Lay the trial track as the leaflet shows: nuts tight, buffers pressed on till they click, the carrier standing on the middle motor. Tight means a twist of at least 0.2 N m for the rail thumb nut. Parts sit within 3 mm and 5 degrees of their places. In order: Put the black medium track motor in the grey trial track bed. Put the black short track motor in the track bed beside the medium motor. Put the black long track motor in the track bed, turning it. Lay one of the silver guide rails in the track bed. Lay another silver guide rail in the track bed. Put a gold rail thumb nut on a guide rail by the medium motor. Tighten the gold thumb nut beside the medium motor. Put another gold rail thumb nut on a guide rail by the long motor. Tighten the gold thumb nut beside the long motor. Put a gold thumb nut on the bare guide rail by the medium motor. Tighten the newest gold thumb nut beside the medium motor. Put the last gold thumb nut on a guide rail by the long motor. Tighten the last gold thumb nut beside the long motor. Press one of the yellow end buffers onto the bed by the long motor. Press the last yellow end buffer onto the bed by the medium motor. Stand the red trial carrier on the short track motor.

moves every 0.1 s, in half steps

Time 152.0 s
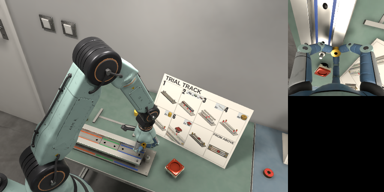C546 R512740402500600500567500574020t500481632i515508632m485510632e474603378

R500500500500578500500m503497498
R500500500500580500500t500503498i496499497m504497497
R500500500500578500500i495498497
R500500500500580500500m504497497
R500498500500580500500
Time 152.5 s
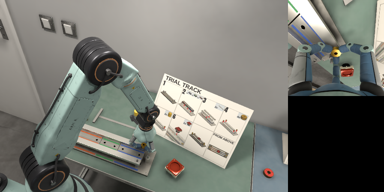C546 R512740402500600500600500509020t500482632i515508632m485509632e474603378

R500498500500578500500
R500500500500580500500
R500500500502580499500
R500498500502578499500
R500498500500580500500
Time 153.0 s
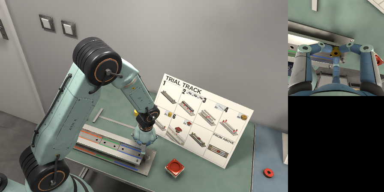C546 R512740402500600500579500439020t500482632i515508632m485509632e474603378

R500500500500578500500
R500500500500580500500
R499498498500580500500
R500498500500580500500
R500500500500580500500
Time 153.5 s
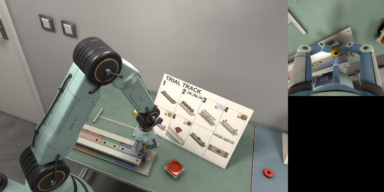C546 R512740402500600500517500401020t500481632i515508632m485509632e474603378

R500500500500580500500
R500498500500580500500
R500498500500580500500
R500500500500566500500
R500500500500536500500i494499497m503496497
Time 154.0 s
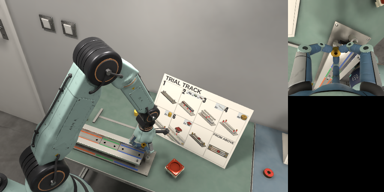C546 R512740402500600500452500413020t500481632i515508632m485509632e474603378

R500498500500512500500t500503499i495500498m503497499
Rt500502499i496500498m502497499
hold
R500500500t500501499i498499499m502499499
Rt500501500i499500500m501500500
Rt500498500i501501500m499501500
Rt500496500i503502500m497502500
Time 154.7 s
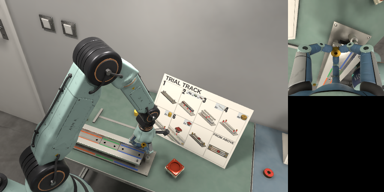C546 R512740402500600500450500414021t500481632i515509633m484509633e474603378

hold
Rt500499500
Ri502501500
hold
Rt500499500
Rt500499500
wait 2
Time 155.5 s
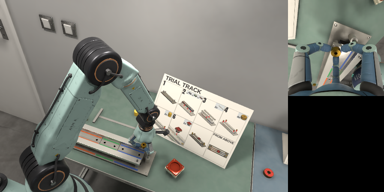C546 R512740402500600500450500414028t500477632i519511632m481511633e474603378

R500500500500492500500
R500500500500468500500
R500500500500446500500
R500500500500438500500
R500500500500438500500
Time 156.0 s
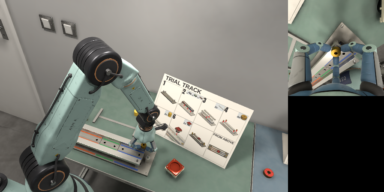C546 R512740402500600500487500401028t500477632i519511632m481511633e474603378

R500500500500438500500
R500500500500440500500
R500500500500440500500
R500500500500438500500
R500500500500438500500
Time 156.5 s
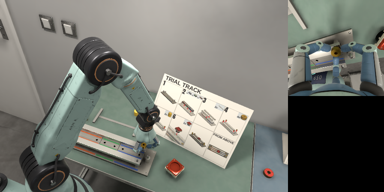C546 R512740402500600500544500410028t500477632i519511632m481511633e474603378

R498500501500440500500
R498500501500438500500
R500500500500438500500
R502500499500440500500
R502500499498440501500
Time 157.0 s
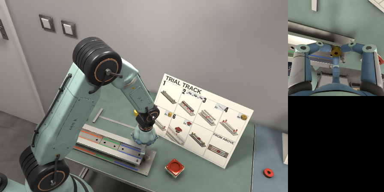C546 R512740402500600500586500448028t500477632i519511632m481511633e474603378

R500500500498438501500
R501500502500438500500
R501500502500440500500
R500500500500438500500
R498500501500438500500
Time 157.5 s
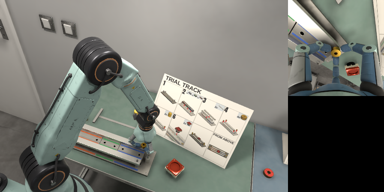C546 R512740402500600499600500505028t500477632i519511632m481511633e474603378

R500500500500438500500
R500500500500438500500
R499500498500440500500
R499500498500440500500
R500500500500440500500
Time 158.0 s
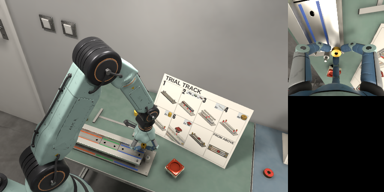C546 R512740402501600500581500558028t500477632i519511632m481511633e474603378

R500500500500438500500
R500500500500438500500
R500500500500448500500
R501500502500472500500
hold
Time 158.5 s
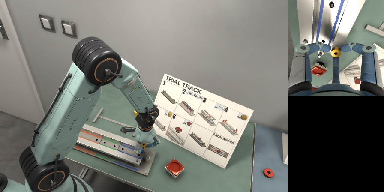C546 R512740402501600500550499586028t500477632i519511632m481511633e474603378

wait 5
Rt500505500i496497500m504498500
hold
Rt500505500m504497500
Rt500499500i496498500m501500500
R500500500t500499500i499500500m501499499
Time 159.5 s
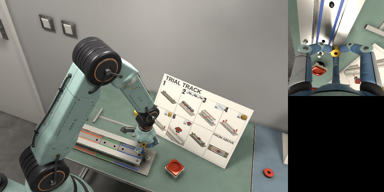C546 R512740402501600500551499586022t500480633i515509633m484510633e474603378

Rt500502498i497498497m504498497
Ri496498497m505497497
Rt500502499i497499498m504498498
Rt500502499i497498498m504498498
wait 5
R500500500500512500500
R500500500500542500500
R499500498500568500500
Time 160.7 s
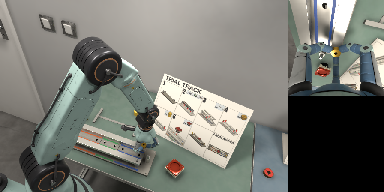C546 R512740402501600500568500574020t500481632i515508632m485509632e474603378

R499500498500578500500i496499498
R500500500500578500500i495499498m504496498
R500500500500580500500t500503499i494498497m504496497
R500500500500580500500
R499500498500580500500
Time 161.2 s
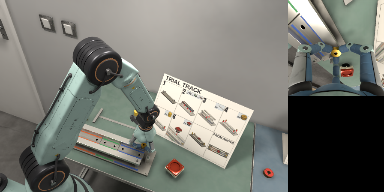C546 R512740402500600499600500509019t500481632i515508632m485509632e474603378

R499500498500580500500
R500500500500580500500
R500500500502580499500
R499500498502582499500
R499498498500580500500
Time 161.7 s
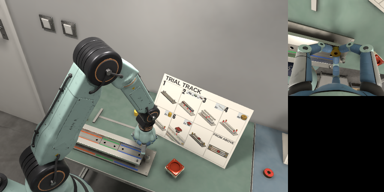C546 R512740402500600500579500438019t500481632i515508632m485509632e474603378

R500500500500578500500
R500500500500580500500
R499498498500578500500
R500500500500580500500
R500500500500580500500
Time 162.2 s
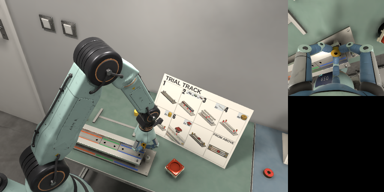C546 R512740402500600500515500401019t500481632i515508632m485509632e474603378

R499500498500580500500
R498500501500578500500
R498500501500578500500
R500500500500566500500
R500500500500536500500
